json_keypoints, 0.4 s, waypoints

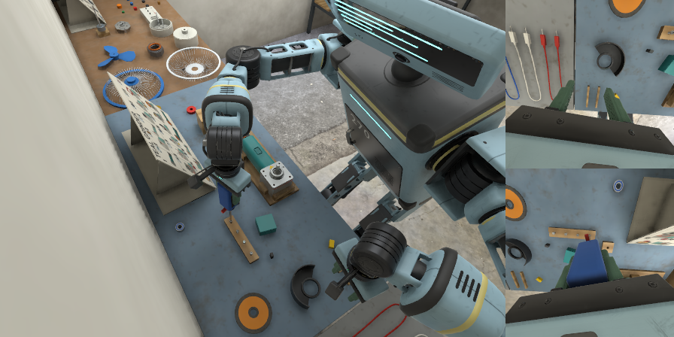R 542 -11 182, 0 0 -100, 44 -90 0, 42. L 375 301 167, 0 0 -100, 1 -100 0, 56. Base. Camera 662 385 861, -25 -54 -81, -92 39 3
{"right": {"points": [542.1, -10.2, 301.8, 528.0, 17.3, 181.8, 555.2, -38.3, 181.8]}, "left": {"points": [374.8, 301.7, 286.6, 374.9, 263.3, 166.7, 374.4, 339.2, 166.4]}, "base": [0.0, 0.0, 0.000]}

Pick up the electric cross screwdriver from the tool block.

{"right": {"points": [542.1, -10.3, 303.3, 530.2, 12.7, 183.3, 553.0, -33.8, 183.3]}, "left": {"points": [374.9, 301.7, 286.4, 375.0, 263.3, 166.5, 374.5, 339.2, 166.2]}}
